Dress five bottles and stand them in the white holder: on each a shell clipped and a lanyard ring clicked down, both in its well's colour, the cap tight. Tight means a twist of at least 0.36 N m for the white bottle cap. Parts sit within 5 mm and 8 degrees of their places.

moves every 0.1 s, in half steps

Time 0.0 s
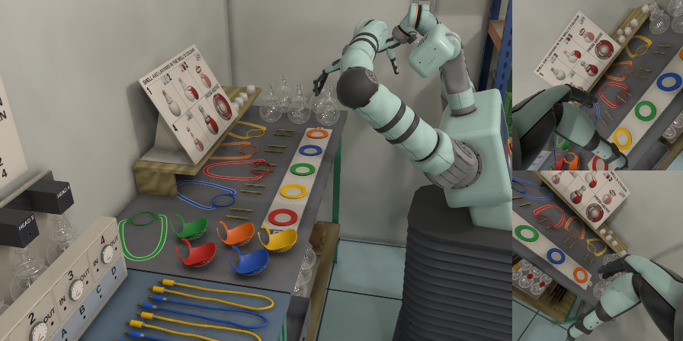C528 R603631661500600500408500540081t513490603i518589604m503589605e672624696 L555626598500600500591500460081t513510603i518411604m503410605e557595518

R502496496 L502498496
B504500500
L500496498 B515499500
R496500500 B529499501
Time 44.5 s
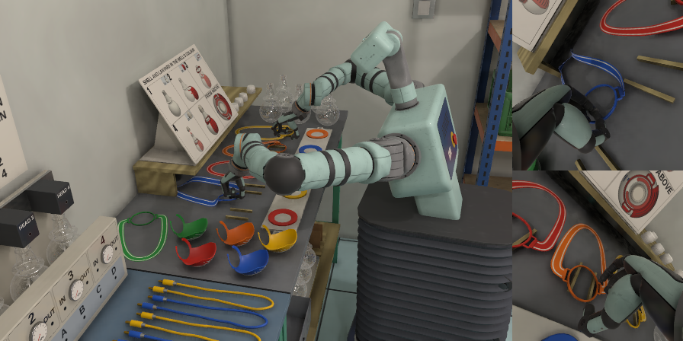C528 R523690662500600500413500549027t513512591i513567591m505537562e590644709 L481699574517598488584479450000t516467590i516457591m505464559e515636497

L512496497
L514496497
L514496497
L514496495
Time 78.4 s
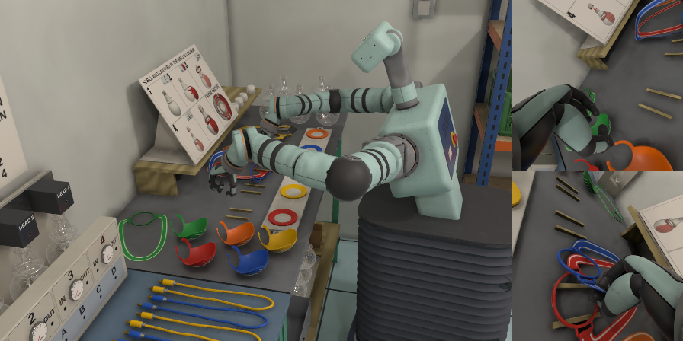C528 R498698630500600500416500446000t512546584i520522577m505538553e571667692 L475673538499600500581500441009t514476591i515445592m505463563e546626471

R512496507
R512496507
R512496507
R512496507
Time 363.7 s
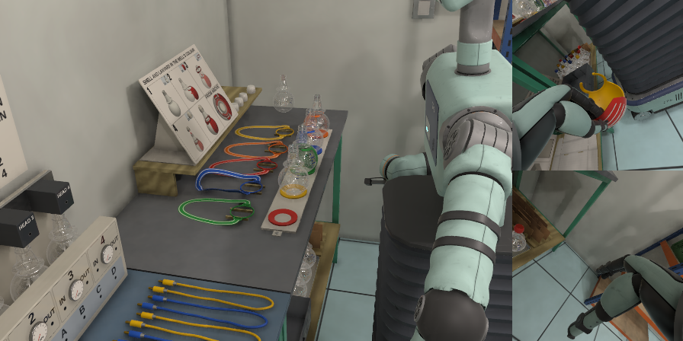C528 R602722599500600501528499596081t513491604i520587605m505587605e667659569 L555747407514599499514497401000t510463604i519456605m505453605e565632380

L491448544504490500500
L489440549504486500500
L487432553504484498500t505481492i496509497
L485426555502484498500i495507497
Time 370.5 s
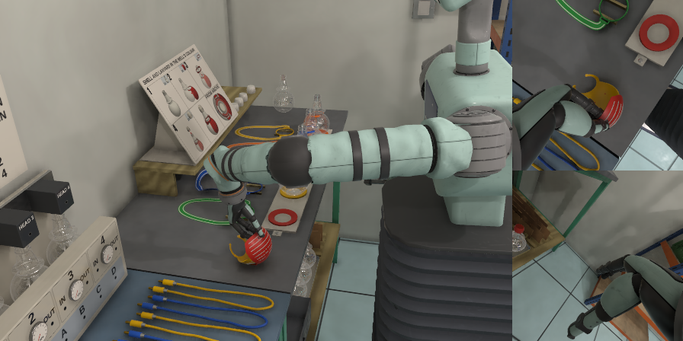C528 R602722599500600500528500596081t513491604i520587605m505587605e667659569 L498678499568568473558427463000t513464604i518456606m505455605e516601443

L515496491t501481491
L506498494
hold
hold
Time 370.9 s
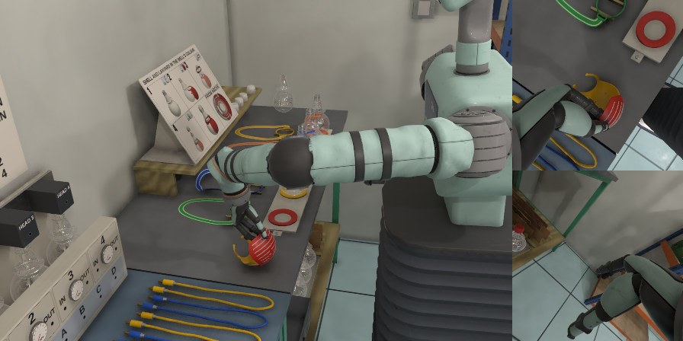C528 R602722599500600500528500596081t513491604i520587605m505587605e667659569 L500678497568568474558427463000t512464604i518456606m505454605e516601441

L500496500
L496498504496498496500
L492498507493496490500
L492498507491496487500
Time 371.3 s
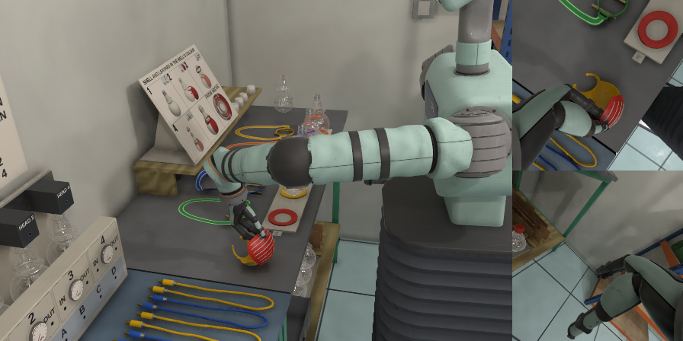C528 R602722599500600501528499596081t513491604i520587605m505587605e667659569 L499678498572564473555424466000t512464604i518457606m505454605e516602445

L492498507491496489500
L490500507491496489500
L490500507491496489500
L491498509491496489500
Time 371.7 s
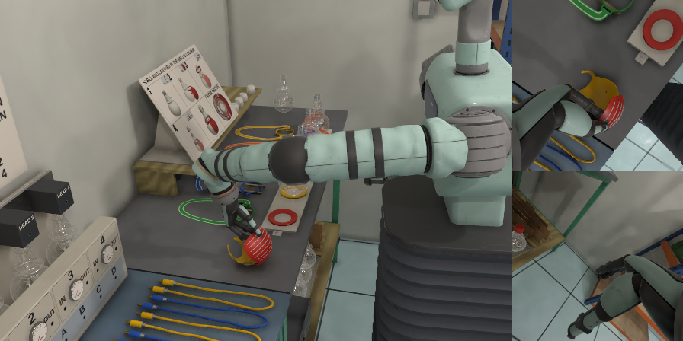C528 R602722599500600500528500596081t513491604i520587605m505587605e667659569 L496678500578555471549417473000t512464604i518457606m505454605e517606454

L494498508493496492500
L498498504496498496500
L500498500498500498500
hold
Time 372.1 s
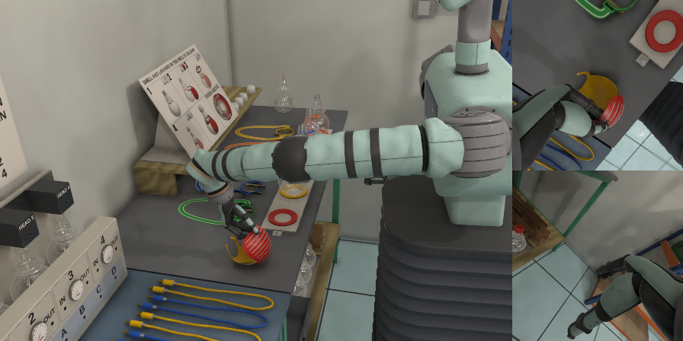C528 R602722599500600500528500596081t513491604i520587605m505587605e667659569 L495678502581550470545414477000t511464604i518457606m505454605e519609460

hold
hold
hold
L515496489
L525494480500500502500e491492447
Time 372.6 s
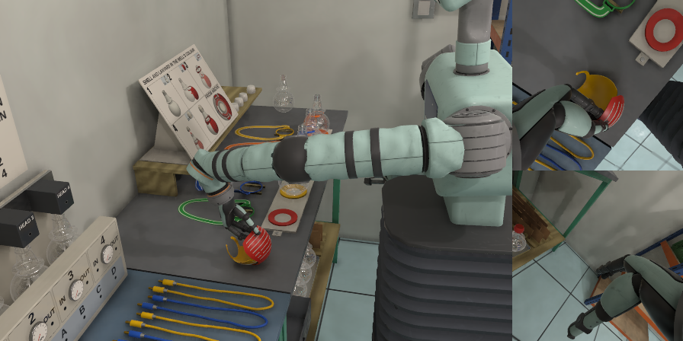C528 R602722599500600500528500596081t513491604i520587605m505587605e667659569 L497678501581550470545414477000t511464604i518457606m505454605e518608458

L530492474504500504500i498513494m500508496e490490435
L530490474508500506500e492482435
L530488476507500508500e496480442
L529486478507500508500i497510495m499509495
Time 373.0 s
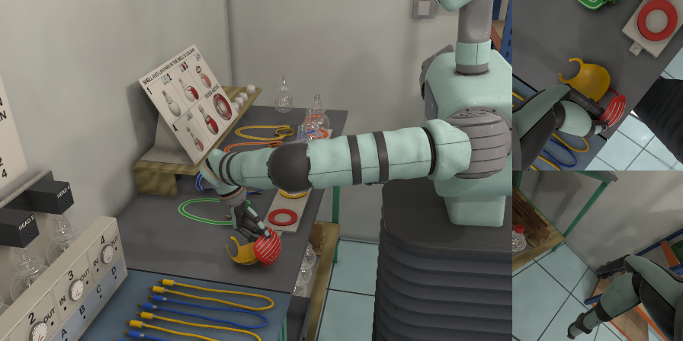C528 R602722599500600500528500596081t513491604i520587605m505587605e667659569 L503677496578556472550417474000t511464604i520458605m505454605e517604444

L525480482507500508500
L521474483509500511500
L519470485509500513500t503481492i498512495m500508496
L519466485509500513500
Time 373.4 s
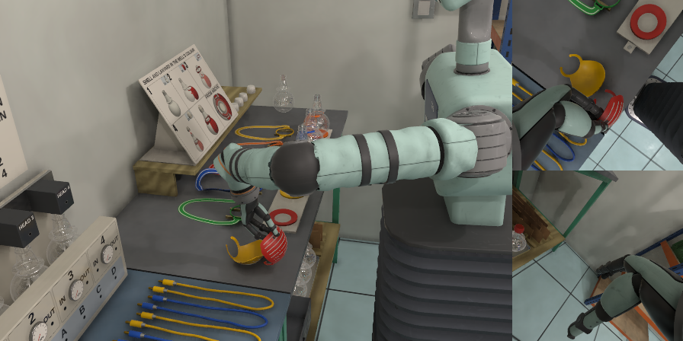C528 R602722599500600500528500596081t513491604i520587605m505587605e667659569 L507673492574563475556423469000t511464604i518457605m504454605e517598432

L519466485511500511500
L517470485509500511500i497508497
L511480491506500506500t504480491i497506498
hold
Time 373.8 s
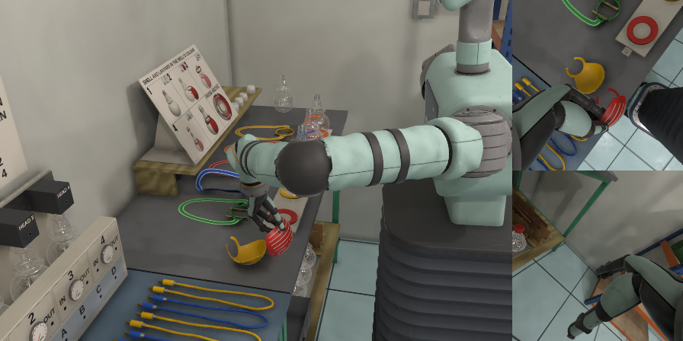C528 R602722599500600501528500596081t513491604i520587605m505587605e667659569 L510667489567571480563431464000t511465604i521458606m504454605e519594423

Li496508496
L502498500
L502492500500498500500
L502466498502496502500t504481492i497511495
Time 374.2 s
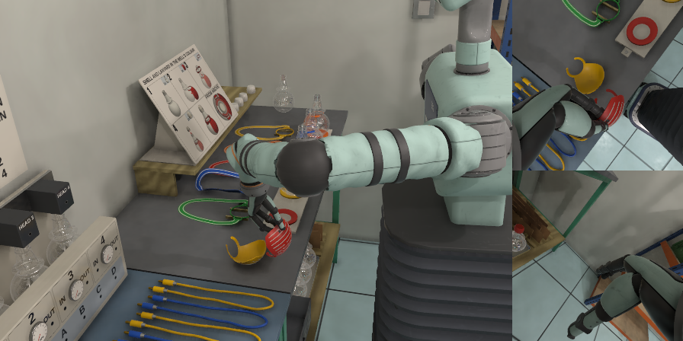C528 R601722599500600500528500596081t513491604i520587605m505587605e667659569 L510666490568571481563431464000t511464604i520457606m504454605e519594423

L502440498506490504500
L504438498519474511500
L506448502533460518500
L506450506541456519500
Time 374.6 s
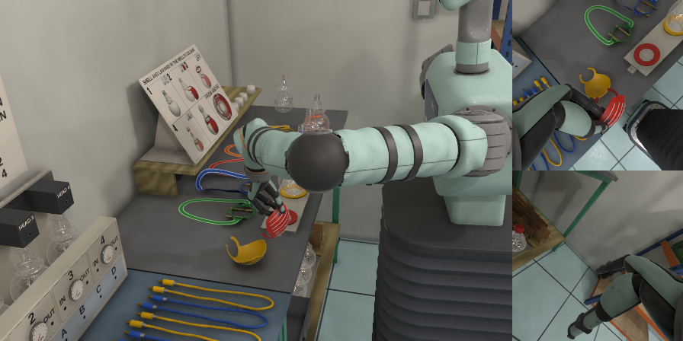C528 R602722599500600500528500596081t513491604i520587605m505587605e667659569 L511654491562578504575442468000t511464604i521458605m504454605e524587413

L505448514547458517500
L506448524553464513500
L506446532558470510500
L505446540562476508500t505480491i496510496
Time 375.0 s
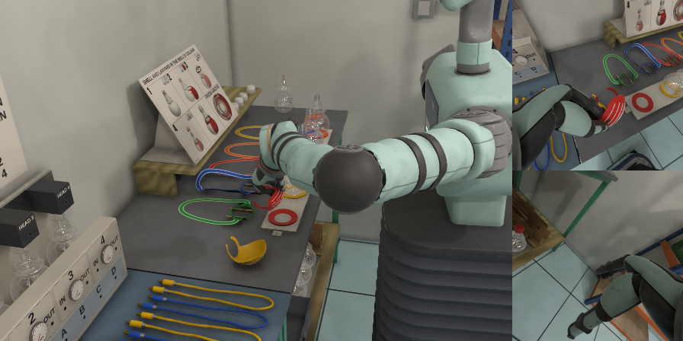C528 R602722599500600501528500596081t513491604i520587605m505587605e667659569 L511643497546573550589463472000t511464604i521458605m504454605e532587399

L503446544566482504500
L503446546566490498500
L503448546567496492500
L503452542567502486500
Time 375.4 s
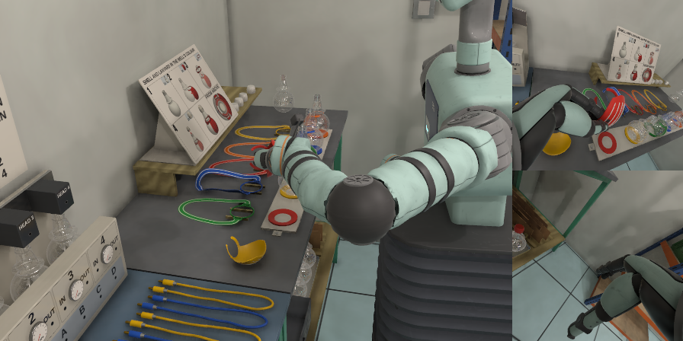C528 R602722599500600501528500596081t513491604i520587605m505587605e667659569 L511630508541539582591477466000t511464604i521457606m504454605e535598394

L504450536567506482500
L502450526564506476500
L505450516558510470500t506481491i496511494
L512450501552514463500
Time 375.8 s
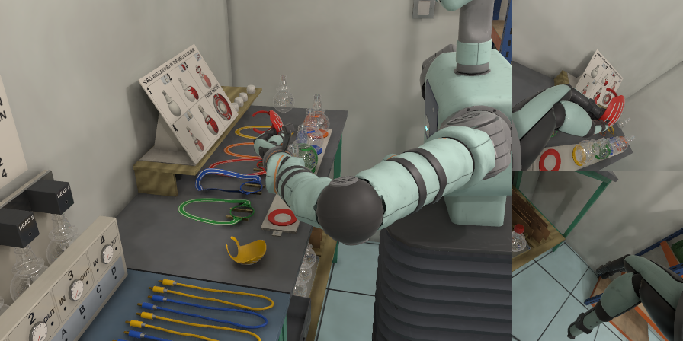C528 R601722599500600501528499596081t513491604i520587605m505587605e667659569 L512617514548490587585481451000t511464604i520457606m504454605e532598399

L517450489549514457500
L521452477539512454500t506481492i498513494
L524456469529510454500
L524462469517506455500
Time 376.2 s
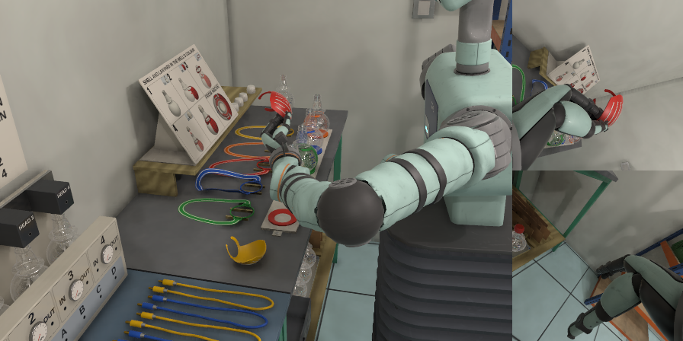C528 R601722599500600501528499596081t513491604i520587605m505587605e667659569 L516606509544449574572471437000t511464604i518456605m504454605e533599397

L520470473506502460500
L515480481500500466500
L511488489498500474500
L504494496497500486500
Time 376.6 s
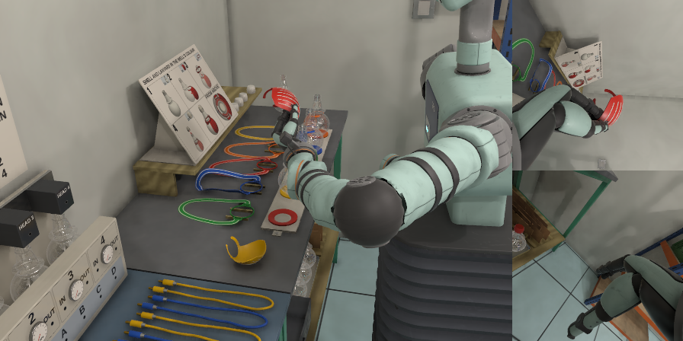C528 R602722599500600501528499596081t513491604i520587605m505587605e667659569 L519601505529438572561454436000t511464604i518457605m504454605e538595392

hold
hold
hold
hold
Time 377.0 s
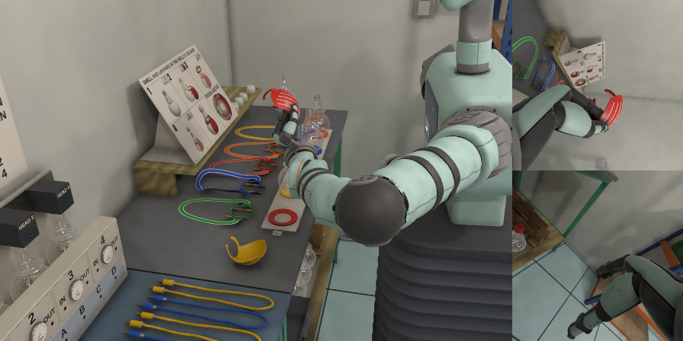C528 R602722599500600501528499596081t513491604i520587605m505587605e667659569 L519601505528438573560452436000t511464604i518457605m504454605e538594392

B500495500
B500485500
B500474500
R503502508498500500500 B500464500
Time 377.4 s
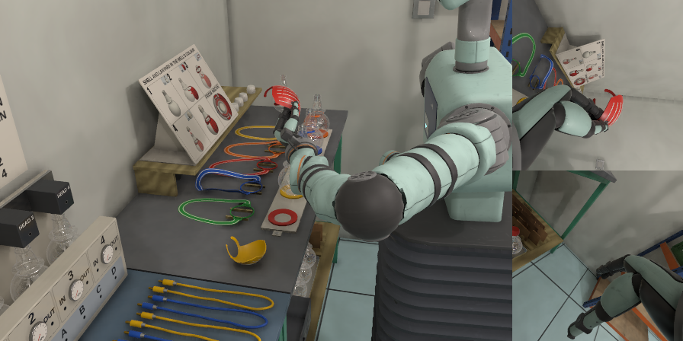C528 R603721607500600501528499596081t513491604i520587605m505587605e668659576 L520601512528437573560453436000t511464604i518457605m504454605e539594398

B501456499
B501448499
L502498500 B500442500
B500438500
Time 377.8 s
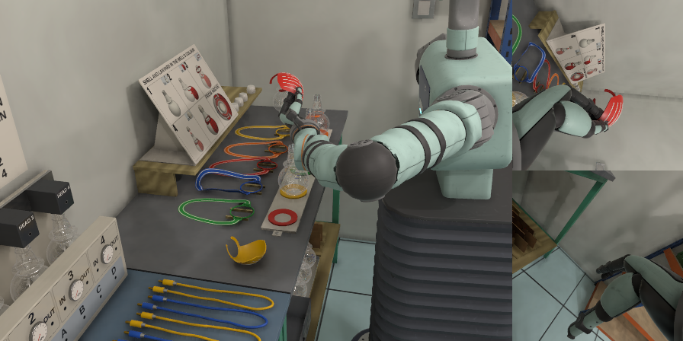C528 R607721631500600500528500596081t513491604i520587605m505587605e672659598 L524601537528438573560452436000t511464604i518457605m504454605e542594420

B501436500
B501435499
B501435499
B501438500
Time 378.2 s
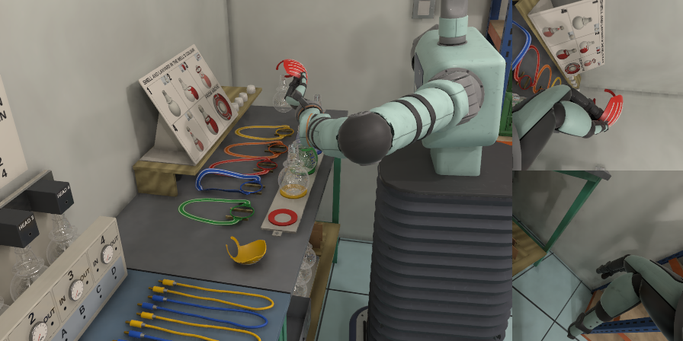C528 R612722660500600500528500596081t513491604i520587605m505587605e677659626 L529601566528438573560452436000t511464604i518457605m504454605e547594449

R500498500 B500443500
B500450500
B501458500
B501467499
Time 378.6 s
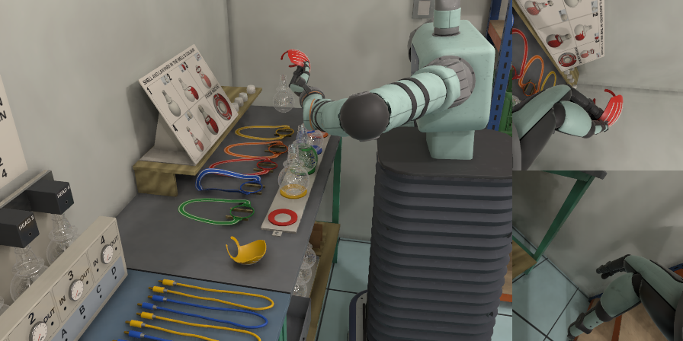C528 R616722681500600500528500596081t513491604i520587605m505587605e681659648 L533601587529438573560452436000t511464604i518457605m504454605e551594471

B500476499
B500487500
hold
hold
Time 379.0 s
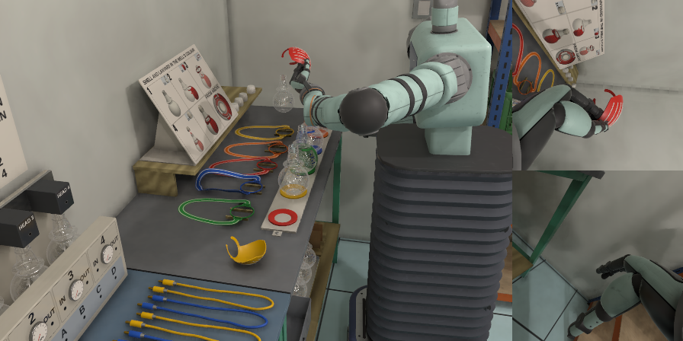C528 R616722685500600500528500596081t513491604i520587605m505587605e682659655 L534601592529438573560452436000t511464604i518457605m504454605e552594478

hold
hold
hold
Lt505482492m501509495
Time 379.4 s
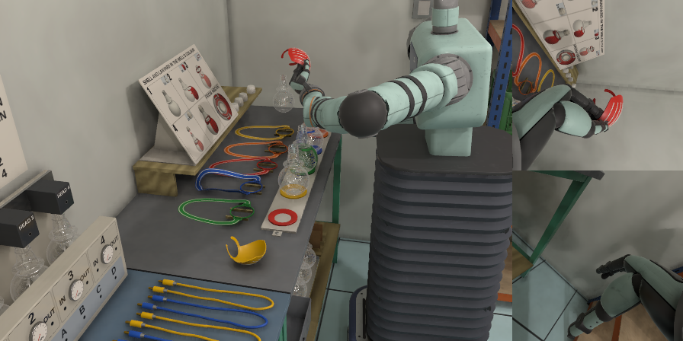C528 R616722685500600500528500596081t513491604i520587605m505587605e682659655 L533601591528438573560452436000t511464604i518457605m504454605e552594478

hold
hold
Lm499510494
hold
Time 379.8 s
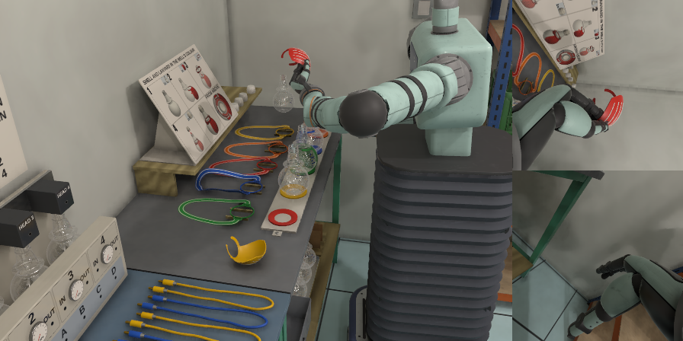C528 R616722685500600500528500596081t513491604i520587605m505587605e682659655 L533601591528438573560452436000t511464604i518457605m505455604e552594478

R494488508504500506500
R477468521509498517500 Lt505481492m500508495
R460450536512498525500
R449442551512500533500e498494536
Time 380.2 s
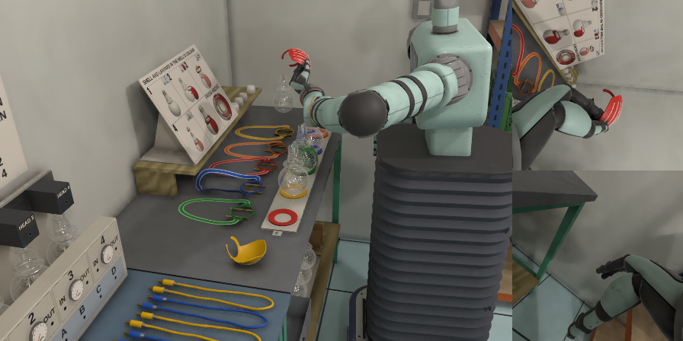C528 R609714691486599507528497596081t513491604i520587605m505587605e682659657 L534601591528438573560452436000t511465604i518457605m505455604e552594478

R442438564512500537500e495492550
R437438576512500539500e491492556
R435440582511500541500e486490557
R434442588511500541500e484488559
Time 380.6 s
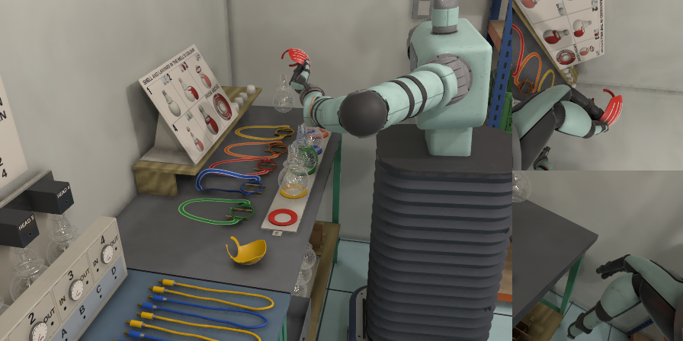C528 R593700709458589515528497596081t513491604i520587605m505587605e680657669 L533601591528438573560452436000t511465604i518457605m505455604e552594478

R438446590511500541500e482486557
R438450592511500543500e479488553
R436452594511498543500e473494544
R436454594511498545500e464510524
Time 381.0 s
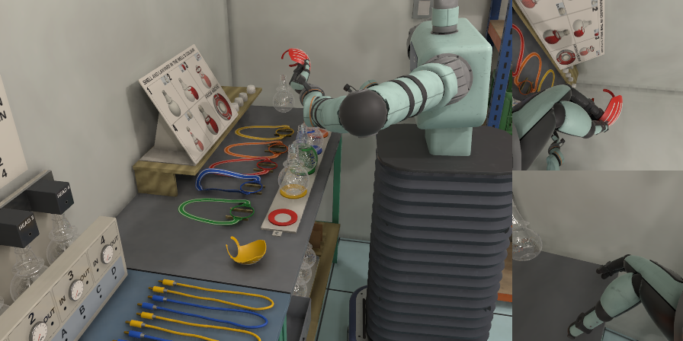C528 R580691727435573520528499596081t513491604i520587605m505587605e674655681 L533601591528438573560452436000t511465604i518457605m505455604e552594478

R436456594511498545500e457516521
R434456592511498545500e449520521
R432458588509496545500e437528510
R433462580509494543500e429528510
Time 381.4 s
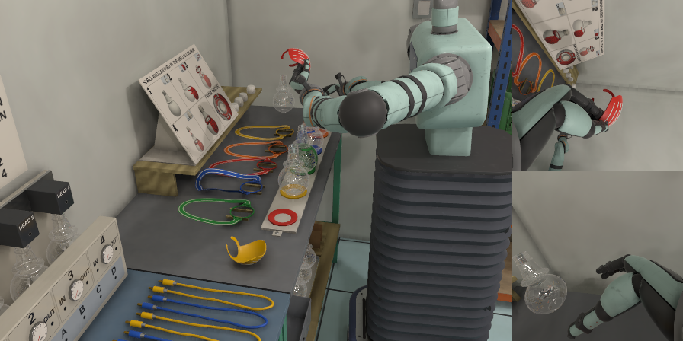C528 R561679750412542522525502597081t513491604i520587605m505587605e662659685 L533601591528438573560452436000t511465604i518457605m505455604e552594478

R436466566507492541500e429520514
R437468552506490536500e425520509
R437474538504488528500e426518505
R440482524503486520500e437504514
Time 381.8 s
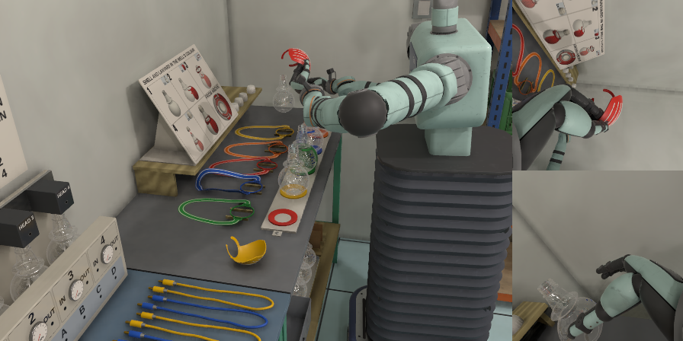C528 R546673760403518514515503599081t513491604i520587605m505587605e647663688 L533601591528438573560452436000t511465604i518457605m505455604e552594478

R445486515501488514500
R453492507500492506500
R468498502498496502500
R486498499
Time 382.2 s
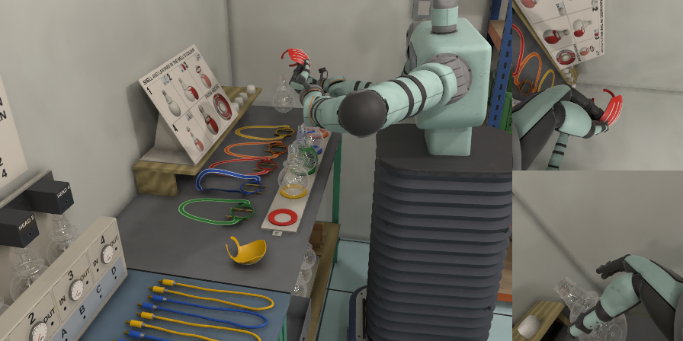C528 R537671762401513509510504599081t513491604i520587605m505587605e637662692 L533601591528438573560452436000t511465604i518457605m505455604e552594478

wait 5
R502496498
hold
hold
R484496501
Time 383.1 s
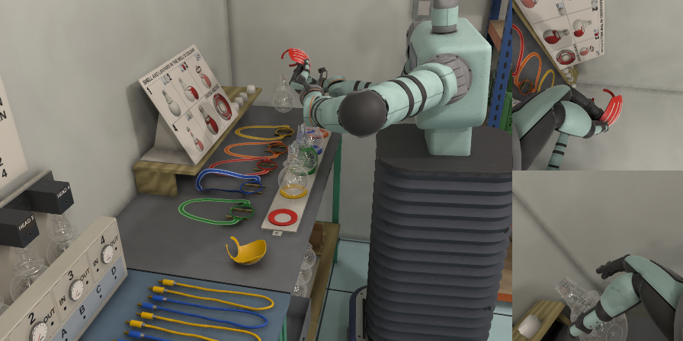C528 R537671762401514509510504599081t513491604i520587605m505587605e637662692 L533601591528438573560452436000t511465604i518457605m505455604e552594478

R466496504
R454498505
R448498505
R448496505
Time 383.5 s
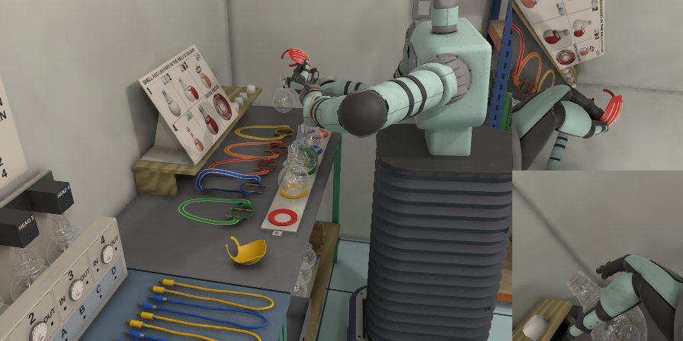C528 R527672763401513509509504599081t513491604i520587605m505587605e626661692 L533601591528438573560452436000t511465604i518457605m505455604e552594478

R454496503
R462496502
R468494502
R476494500
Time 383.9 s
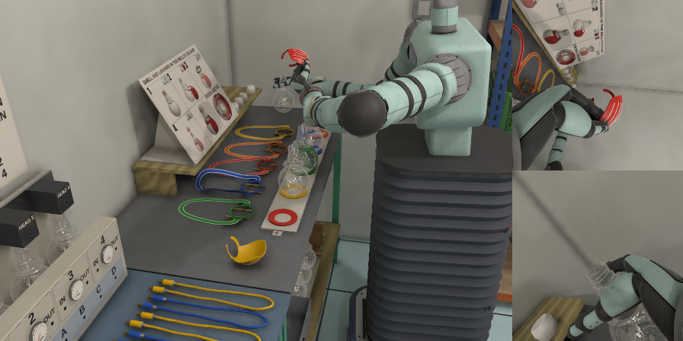C528 R517671764401513509510504599081t513491604i520587605m505587605e616660692 L533601591528438573560452436000t511465604i518457605m505455604e552594478

R482496499
R490496499
R494496500
R498496500
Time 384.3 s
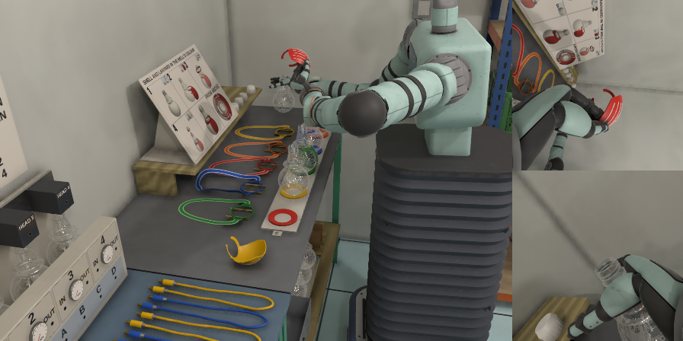C528 R514671764401514509510504599081t513491604i520587605m505587605e612659692 L533601591528438573560452436000t511465604i518457605m505455604e552594478

hold
hold
Ri498501499m498493500
Ri498496501m498481500
Ri499482503m498483501
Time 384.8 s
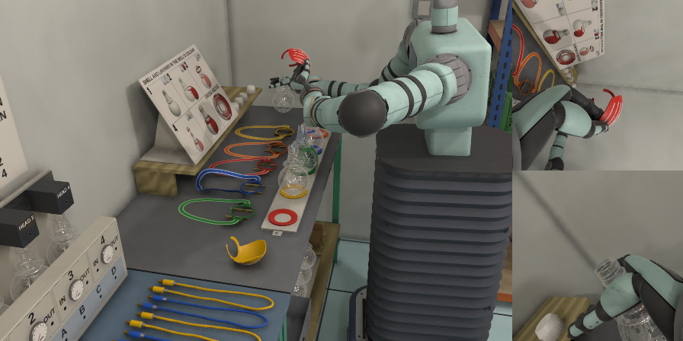C528 R514672764401514509510504599079t513491604i518585606m504581605e612659692 L533601591528438573560452436000t511465604i518457605m505455604e552594478

Ri501480503m499484500
Ri502480502m500482496
Ri501480499m501482495 Lt506480491m499508496
Ri500483498m501483494
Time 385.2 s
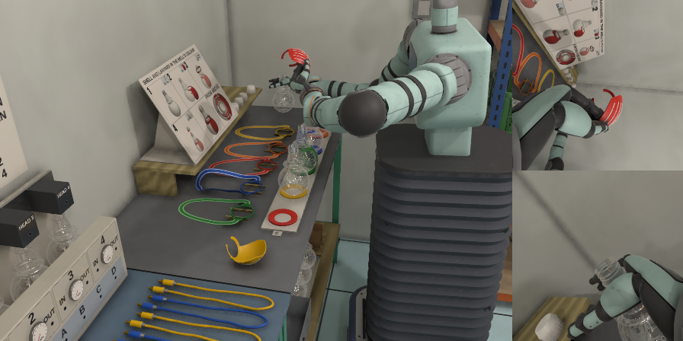C528 R514672764401514509510504599055t513491604i520559609m503558603e612659692 L533601591528438573560452436000t511465604i518457605m505455604e552594478

Ri499486498m501484492
Ri499491498m500485491
Ri499496499m500486490 Lm501507497
Ri500500499m501488489
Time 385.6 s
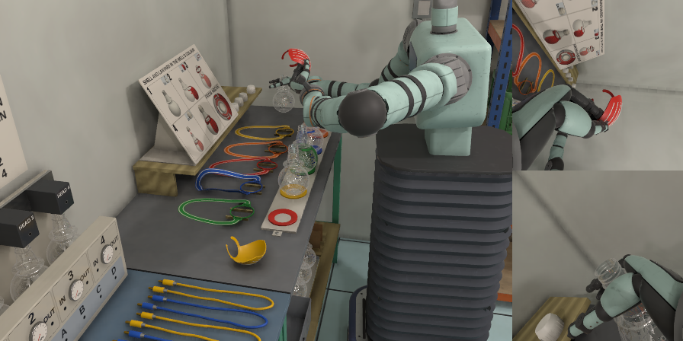C528 R514672764401514509510504599038t513491604i518544606m504539593e612659692 L533601591528438573560452436000t511464604i518457605m504455604e552594478

Rm501489488
Rm500490487 Lm500509495
Ri501504501m500492487
Rm500494488
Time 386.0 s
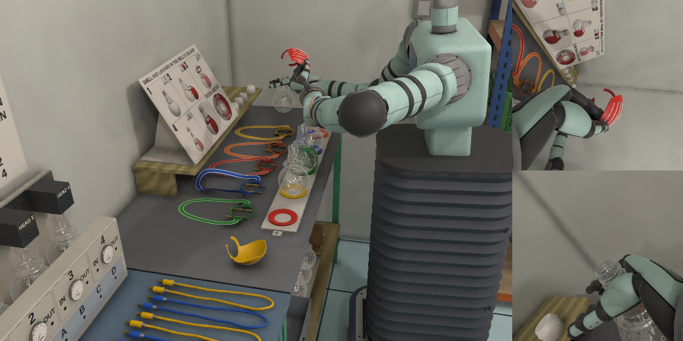C528 R514672764401514509510504599031t513491604i518543606m505526578e612659692 L533601591528438573560452436000t511464604i518457605m505455605e552594478

Rm500497490
Rm500500492
Ri500503501m500501493
Ri500508502m500501494
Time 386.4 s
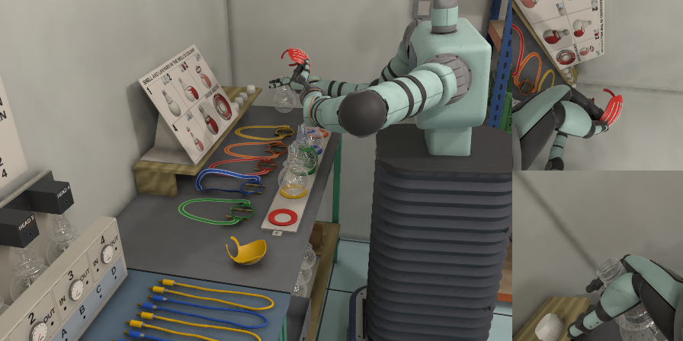C528 R514672764401514509510504599031t513491604i519545606m505524568e612659692 L533601591528438573560452436000t511464604i518457605m505455604e552594478

Ri500505501m500501494
Ri499500500m500501494
Ri500497499m500502494
hold
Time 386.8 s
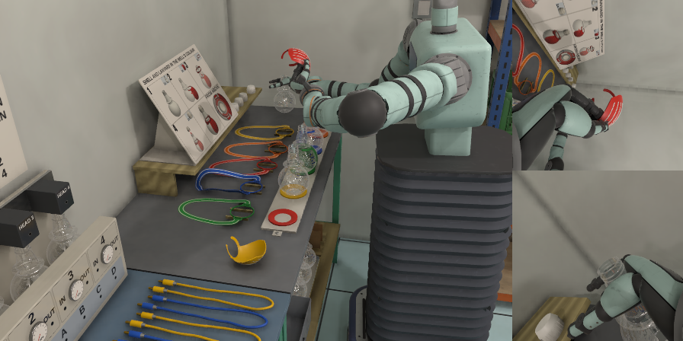C528 R514672764401514509510504599032t513491604i518547607m505524566e612659692 L533601591528438573560452436000t511464604i518457605m505455604e552594478

Ri500498499
Ri500495498
Ri499494497
Ri499495497
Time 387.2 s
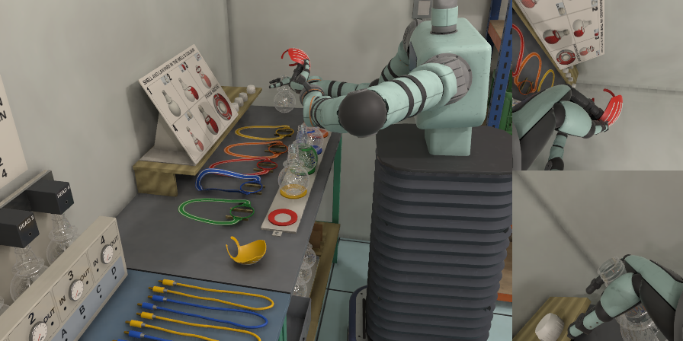C528 R514672764401514509510504599029t513491604i518540604m505524565e612659692 L533601591528438573560452436000t511464604i518457605m505455604e552594478

Ri499496497
Ri499495497
Ri499495496
Ri500495496
Ri500496496
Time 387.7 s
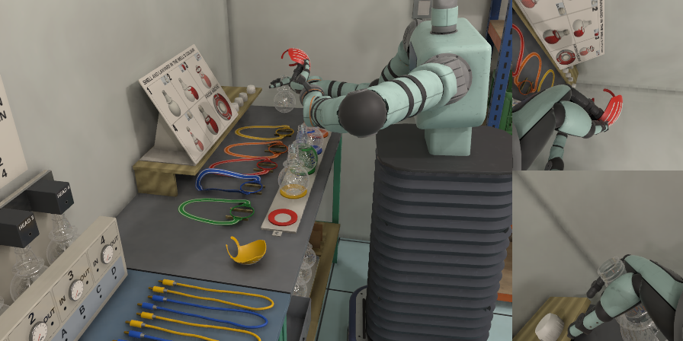C528 R514672764401514509510504599026t513491604i517534599m505524565e612659692 L533601591528438573560452436000t511464604i518457605m505455604e552594478

Ri500496496
Ri499497496
Ri500497496
Ri500497496
Ri500498495
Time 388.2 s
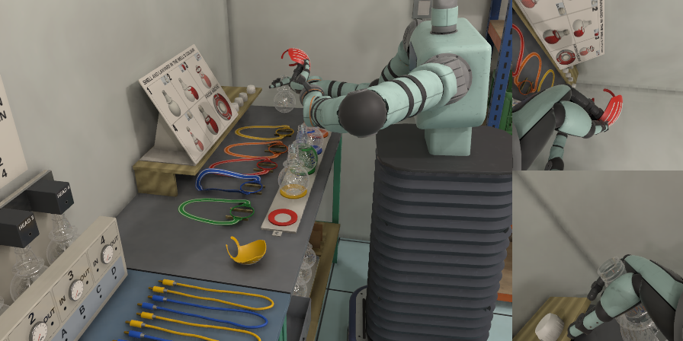C528 R514672764401514509510504599023t513491604i516529592m505524565e612659692 L533601591528438573560452436000t511464604i518457605m505455604e552594478

Ri500498495
Ri499498495
Ri499498495
Ri499498495
Ri500499495
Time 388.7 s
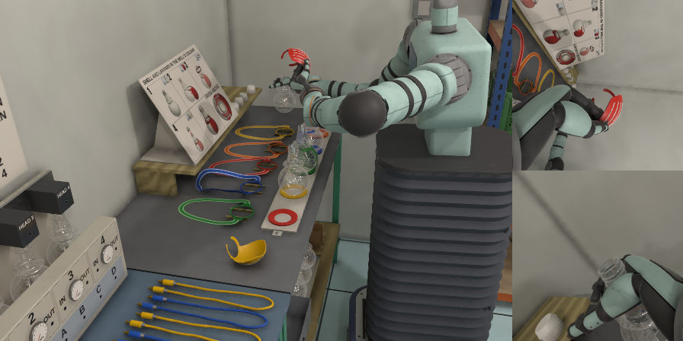C528 R514672764401514509510504599021t513491604i515525583m505524565e612659692 L533601591528438573560452436000t511464604i518457605m505455604e552594478

Ri500499495
Ri500499495
Ri500499495
Ri500500495
Ri500500495
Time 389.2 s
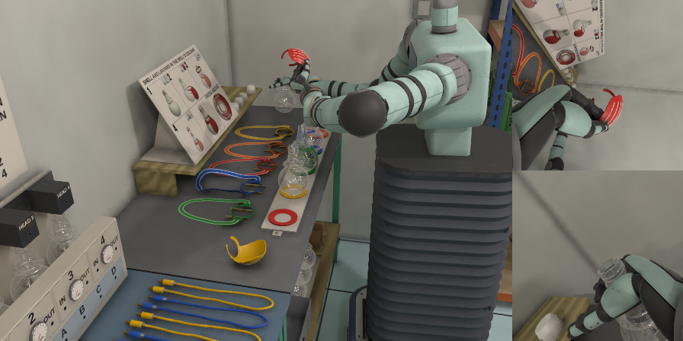C528 R514672764401514509510504599021t513491604i516524577m505524565e612659692 L533601591528438573560452436000t511464604i518457605m505455604e552594478

Ri500501495
Ri500501495
Ri500501495
Ri500501495
Ri500501495
Ri501501495
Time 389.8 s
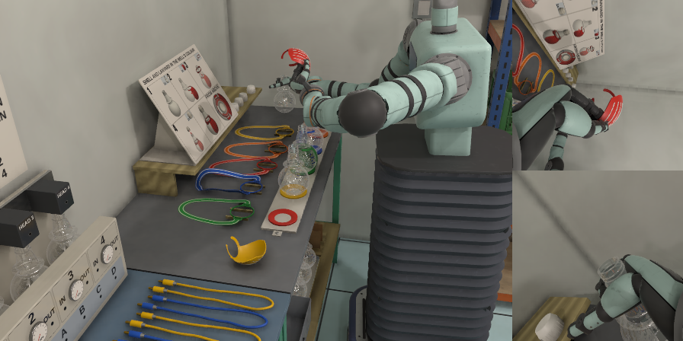C528 R514672764401514509510504599022t513491604i516526567m505524565e612659692 L533601591528438573560452436000t511464604i518457605m505455604e552594478

Ri501502495
Ri501502495
R502494498i500502496
R502492498i500502495
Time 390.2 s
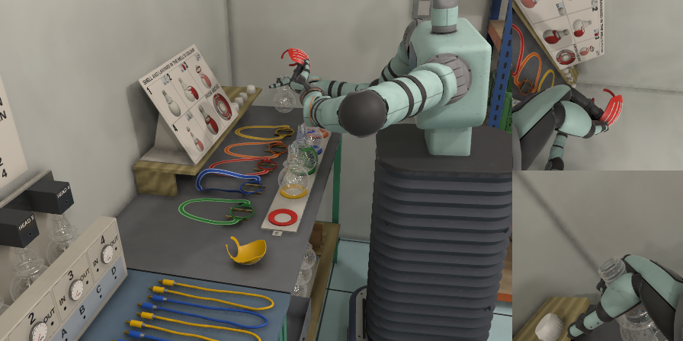C528 R514671764401514509510504599023t513491604i517528563m505525565e612659692 L533601591528438573560452436000t511464604i518457605m505455604e552594478

R502490500
R502486500i499502495
R502484498i499502495
R502482498
